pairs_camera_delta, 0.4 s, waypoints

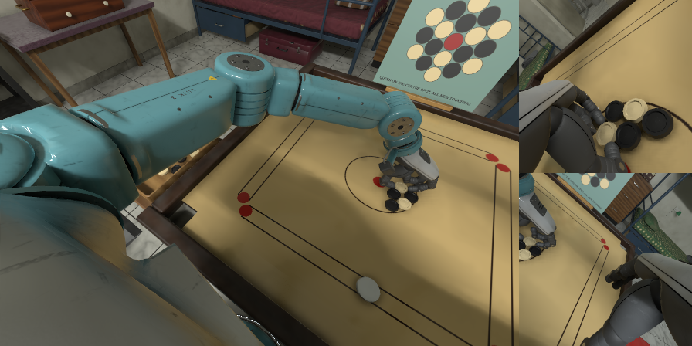R 398 119 249, 0 59 81, 67 -60 44, 96, tips 15 -12 123, 21 106 124, 4 106 125. L 346 39 524, 0 59 81, -98 -17 12, 17, tips 17 -24 106, 17 -67 107, 6 -44 74. Camera 1142, 0 -59 -81

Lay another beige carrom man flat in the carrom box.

R: position x=+0 y=+0 z=+0 | L: position x=+0 y=-8 z=-11 grip=-5 thumb thumb_x=+0 thumb_y=-3 thumb_z=-1 index index_x=+1 index_y=+4 index_z=-1 middle middle_x=+0 middle_y=+0 middle_z=-5
